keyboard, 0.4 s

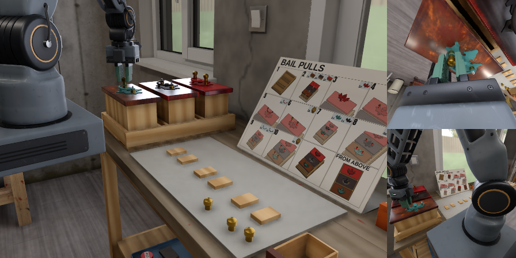R -230 187 1094, 0 100 0, 99 0 -14, 18. Base. Camera 376, 0 32 95, 100 0 0

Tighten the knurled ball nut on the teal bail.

> f1 e1 z15
